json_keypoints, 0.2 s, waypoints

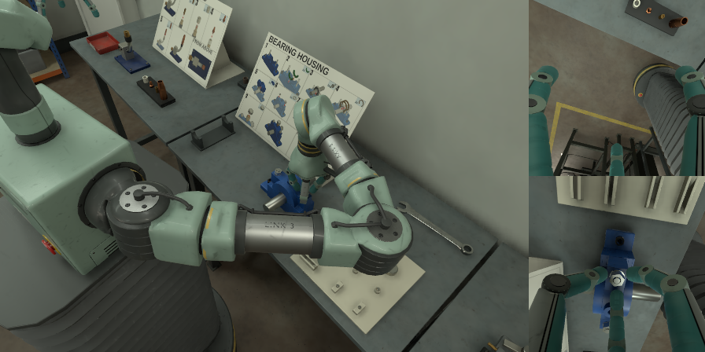R 417 -293 98, 0 0 -100, -84 54 0, 28, tips 0 -22 146, 19 11 147, -19 11 147. L 379 555 324, 0 0 -100, 65 -76 0, 142, tips 0 82 147, 71 -41 147, -71 -41 147. Base. Camera -93 -565 792, 52 41 -75, 62 -78 0
{"right": {"points": [416.7, -293.2, 217.7, 436.9, -306.2, 97.7, 397.0, -280.4, 97.6], "thumb": [0.0, -21.6, 146.2], "index": [18.7, 10.8, 146.6], "middle": [-19.3, 11.0, 146.9]}, "left": {"points": [378.9, 555.1, 444.3, 431.4, 493.2, 324.3, 326.1, 616.4, 324.2], "thumb": [0.0, 82.0, 146.6], "index": [71.1, -41.0, 146.5], "middle": [-71.1, -41.0, 146.5]}, "base": [0.0, 0.0, 0.000]}

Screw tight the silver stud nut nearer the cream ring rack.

{"right": {"points": [417.2, -293.5, 217.8, 438.5, -282.9, 97.8, 395.9, -304.2, 97.8], "thumb": [0.0, -21.7, 146.2], "index": [18.1, 10.2, 146.5], "middle": [-19.1, 11.0, 146.9]}, "left": {"points": [378.1, 554.8, 444.7, 430.6, 492.9, 324.8, 325.3, 616.1, 324.6]}, "base": [0.0, -0.1, 0.000]}
